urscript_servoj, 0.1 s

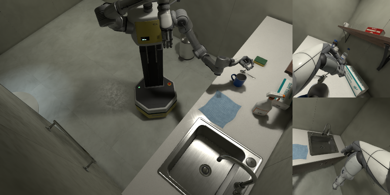R joints 130 36 -66 79 -86 103 -107, 480 90 630, 0 0 -100, 100 0 0, 104, tips 9 -10 133, 25 112 135, 7 113 135, -11 113 131. L joints 3 27 19 105 -47 -84 132, 454 722 226, 60 71 -37, 70 -69 -17, 0, tips 19 -45 122, 19 -61 123, 7 -48 69, -11 -45 62. Torso joints 857. Camera 1324 -28 1404, -52 -4 -86, 7 99 -9
servoj([2.2742, 0.6260, -1.1463, 1.3759, -1.5038, 1.7961, -1.8728]) # right
rq_move(0) # right
set_thumb([0.009, -0.010, 0.133]) # right
set_index([0.025, 0.112, 0.135]) # right
set_middle([0.007, 0.113, 0.135]) # right
set_ring([-0.011, 0.113, 0.131]) # right
servoj([0.0514, 0.4758, 0.3240, 1.8354, -0.8255, -1.4630, 2.3047]) # left
rq_move(255) # left
set_thumb([0.019, -0.045, 0.122]) # left
set_index([0.019, -0.061, 0.123]) # left
set_middle([0.007, -0.048, 0.069]) # left
set_ring([-0.011, -0.045, 0.062]) # left
set_torso([0.857])

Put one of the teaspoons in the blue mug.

servoj([0.0542, 0.4720, 0.3201, 1.8296, -0.8310, -1.4629, 2.3092]) # left
set_thumb([0.020, -0.049, 0.120]) # left
set_index([0.020, -0.058, 0.122]) # left
set_ring([-0.011, -0.046, 0.062]) # left
